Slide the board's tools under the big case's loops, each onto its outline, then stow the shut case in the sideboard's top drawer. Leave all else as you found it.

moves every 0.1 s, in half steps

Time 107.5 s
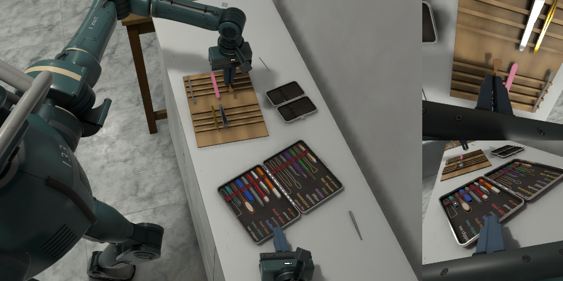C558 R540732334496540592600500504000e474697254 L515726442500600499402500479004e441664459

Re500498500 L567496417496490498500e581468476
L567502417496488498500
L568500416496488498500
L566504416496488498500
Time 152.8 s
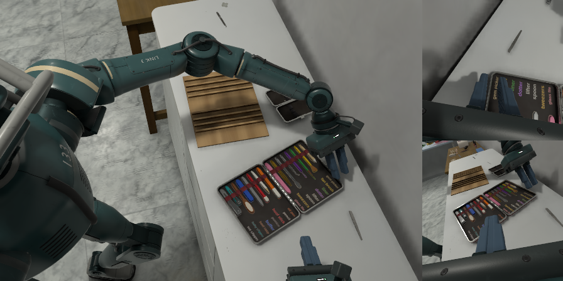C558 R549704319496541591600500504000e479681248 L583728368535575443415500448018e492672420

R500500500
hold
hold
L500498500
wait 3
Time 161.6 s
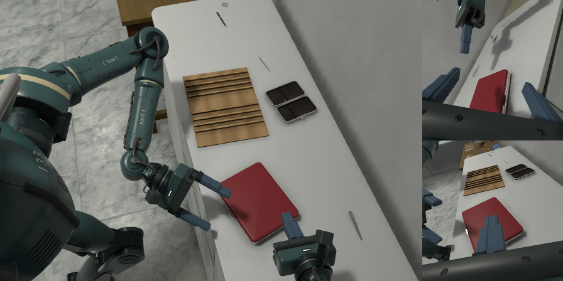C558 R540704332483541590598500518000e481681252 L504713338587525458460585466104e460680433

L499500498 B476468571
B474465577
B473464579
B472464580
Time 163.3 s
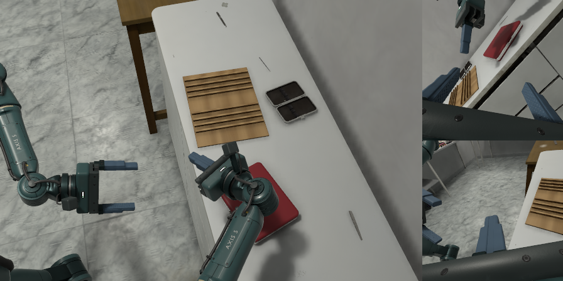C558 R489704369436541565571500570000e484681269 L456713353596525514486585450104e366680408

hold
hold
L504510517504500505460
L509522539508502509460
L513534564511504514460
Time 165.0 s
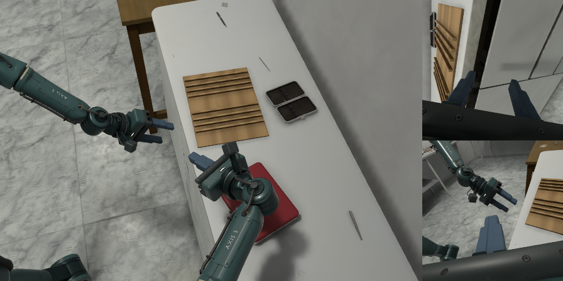C558 R489704369436541565571500570000e484681269 L468745411578559521443581483056e367666410

L526528520
L516516507
L507506502
hold
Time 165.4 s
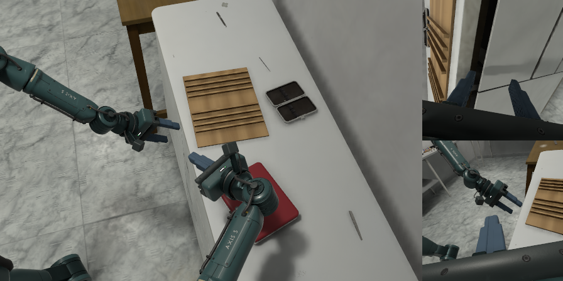C558 R489704369436541565571500570000e484681269 L472749414577561521441579484056e372668409

hold
L508512501500498500500
L520522502500496500500
L524526504500496500500
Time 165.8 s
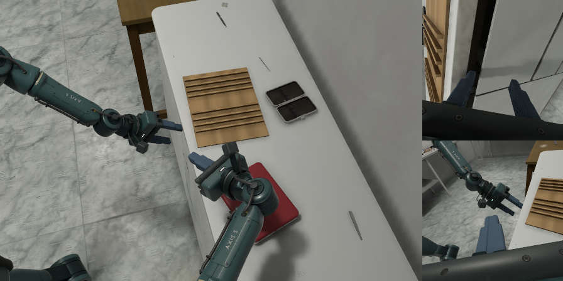C558 R489704369436541565571500570000e484681269 L475752414576561522442579483056e374670408

L524522504
L521520506
L521516506
L519516505
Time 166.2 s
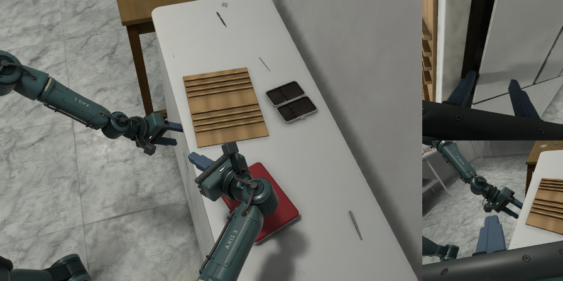C558 R489704369436541565571500570000e484681270 L478755415576561523442580483056e379674406

L519518505
L519524505
L515528506
L510536502
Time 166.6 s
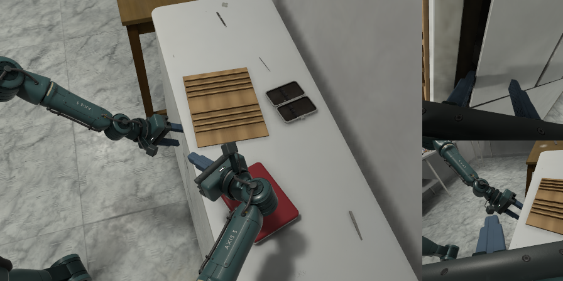C558 R489704369436541565571500570000e484681269 L481758416577559523443581483057e379678405

L495524497499498506500
L472516491
L456518487
L431518481
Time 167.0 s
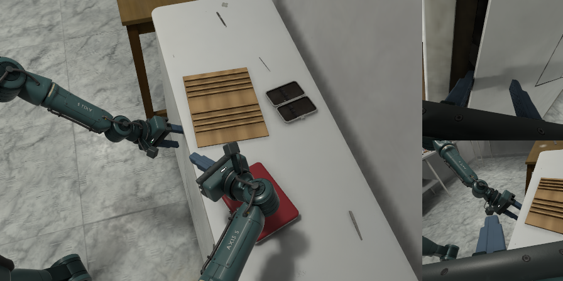C558 R489704369436541565571500570000e484681269 L479759415577559524443581483059e379678405

L411518477
L397518475e424500521
L390518473e417496518
L388520473e413498514
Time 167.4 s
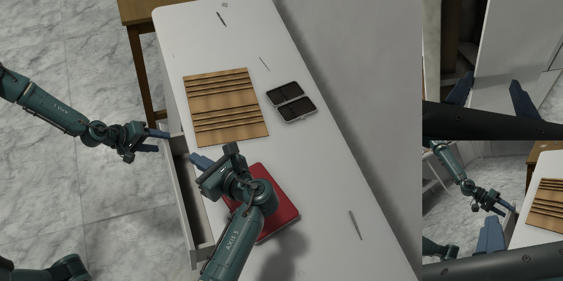C558 R489704369436541565571500570000e484681269 L462759411577559524443581484059e365677409

L386520474e411500508
L386520474e412502502
L386520474e413500498
L386520474e414494495
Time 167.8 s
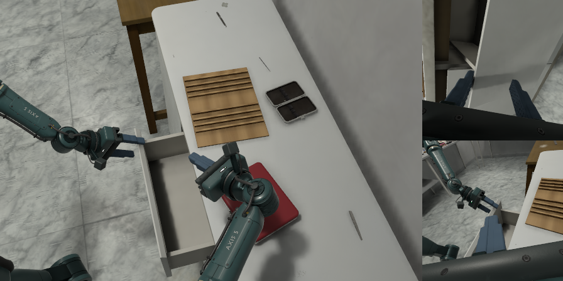C558 R489704369436541565571500570000e484681269 L444759406578558524444581484059e349677410

L386520474497498505500
L387520476497498505507
L387520476
L394520478
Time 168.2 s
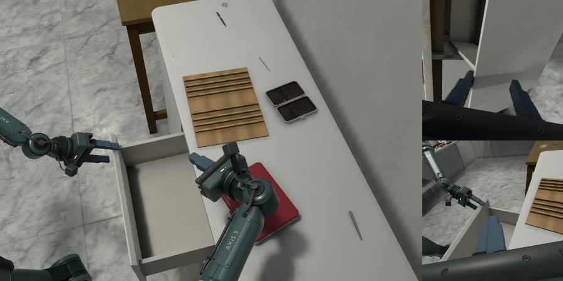C558 R489704369436541565571500570000e484681269 L426759402578558523444581485059e333675407

L405520482
L423520485
L440520490
L457520494
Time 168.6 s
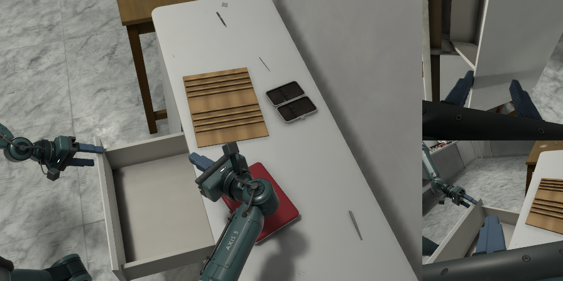C558 R489704369436541565571500570000e484681269 L417759399578558523444581485060e324673405

hold
hold
hold
R505502496499496493540 L484504500
R512506490501492486540 L493484503495496507510
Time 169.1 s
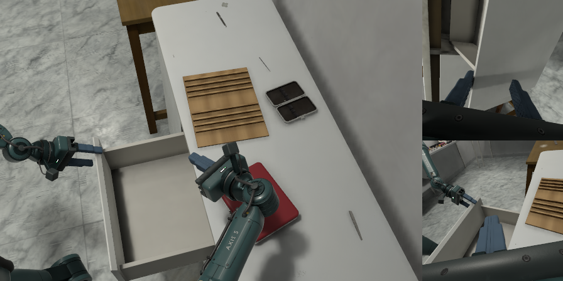C558 R489704368436542565571499571003e484681269 L416758399577559523443581484058e324672404

R522508482503486475540 L497454505
R529510476505480468540 L507418502
R539512471504478463540 L512402498497496500500
R540516470504478461540 L523398494492492499500
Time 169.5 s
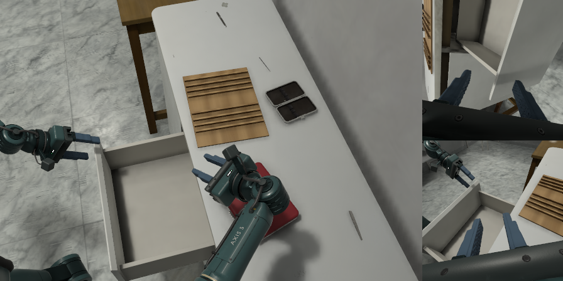C558 R495706364438553558559483579039e484676272 L417745400575561524442579481070e316667401

R540516470506478459500 L554418484478480502500
R540516470504476461500 L582450474468470505500
R543514470504476461500 L600472468459464507500e620512549
R542514469504476461500 L603482465457460507500
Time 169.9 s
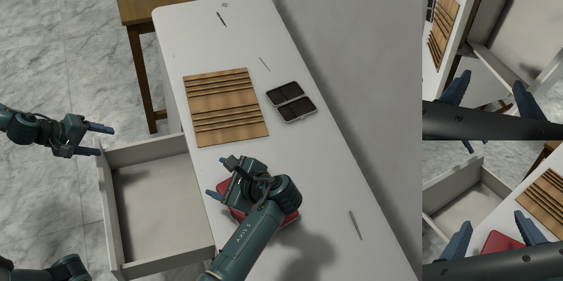C558 R504709358447568550537465586070e485672273 L432732395569568524446571455070e327668406

R543514467506478459500 L606482465457460507500
R543514470504478461500 L603486462456460510500
R541512472504478461500 L603484465458460508500
R544510472504476461500 L606482463457460507500
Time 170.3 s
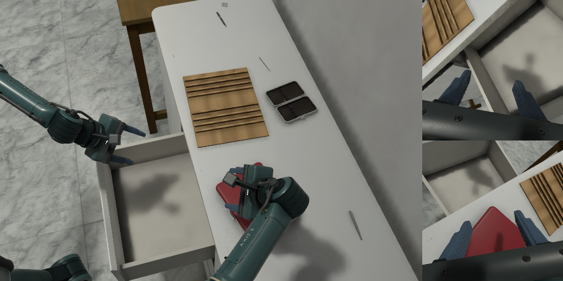C558 R513712351460580545511455589070e487670268 L454729388558579520461549422070e356668411

R544512469504476461500 L603484462457460507500e620492483
R544512472506476459500 L606484463457460507500e613496475
R544512472506478459500 L606482463458460508500e607498467
R544510472504478461500 L605482461458462508500
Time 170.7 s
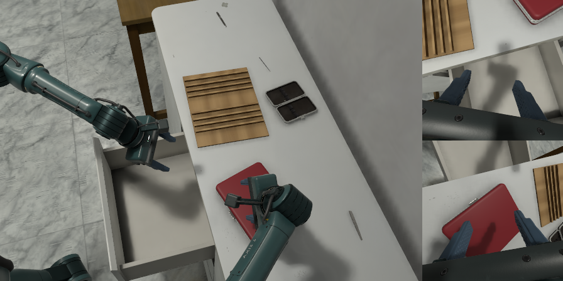C558 R522714345477587543482452586070e490669262 L476725381549586510485520403070e381667406

R544508472504478461500 L608480461458462506500
R544508472504476461500 L606482463457460507500
R543510473505478462500 L609480463457458507500
R538512477503480466500 L606480465459460507500
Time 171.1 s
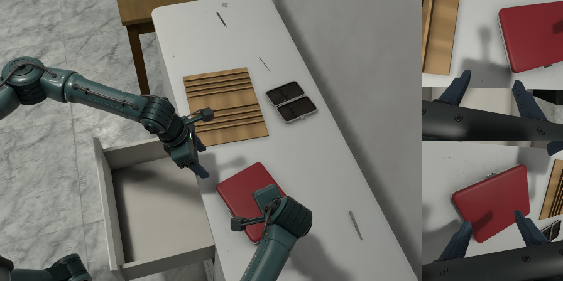C558 R532716340495590544455459579070e492669254 L499721373544590496513489402070e402669395

R529516482503486475500 L599484466463464505500
R520520489503490482500 L588488472465468505500
R511522494502494490500 L566504480475476505500
R503522497 L538524490488486502500
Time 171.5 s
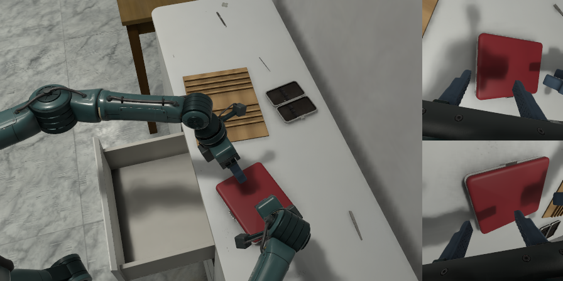C558 R536720337504589546443464574070e492671249 L517718366542589483536466413070e418670376

R500516500 L514528499496492498500
L504516505
L503504503500500500500
L501500502
